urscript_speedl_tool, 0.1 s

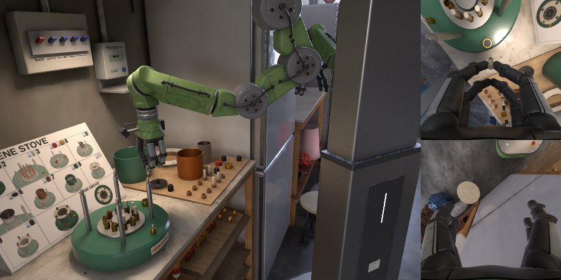R 471 270 1445, 0 100 0, -91 0 -41, 126, tips 18 -74 147, 18 74 147, -18 74 147, -18 -74 147. L -192 371 863, 0 100 1, -61 -1 79, 4, tips 18 9 147, 18 -11 147, -18 -6 146, -18 6 146. Base. Camera 542, -1 33 95, 100 4 0

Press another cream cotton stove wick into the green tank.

speedl(in_tool([0.000, 0.000, 0.000, 0.00, 0.00, 0.00]), a=5) # right
rq_move(0) # right
set_thumb([0.000, 0.000, 0.000]) # right
set_index([0.000, 0.000, 0.000]) # right
set_middle([0.000, 0.000, 0.000]) # right
set_ring([0.000, 0.000, 0.000]) # right
speedl(in_tool([0.191, -0.068, -0.087, -0.02, -0.04, 0.13]), a=5) # left
rq_move(255) # left
set_thumb([0.000, 0.000, 0.000]) # left
set_index([0.000, 0.000, 0.000]) # left
set_middle([0.000, 0.000, 0.000]) # left
set_ring([0.000, 0.000, 0.000]) # left
set_base([0.000, 0.000, 0.00])
